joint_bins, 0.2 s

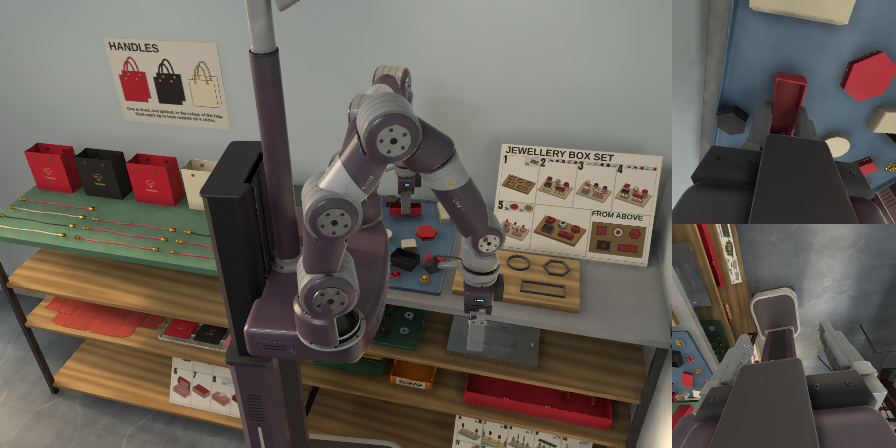R joints -15 6 18 126 0 30 15, 329 -117 251, 0 0 -100, 0 -100 0, 94. L joints 77 56 18 83 -1 23 -72, 154 615 44, 0 0 -100, 8 -100 0, 33. Torso joints 780. Base. Camera 246 -1033 1122, -15 81 -57, 99 15 -6

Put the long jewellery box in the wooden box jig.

128 128 128 128 128 128 128 255 124 111 129 141 128 131 132 79 128 128 128 128
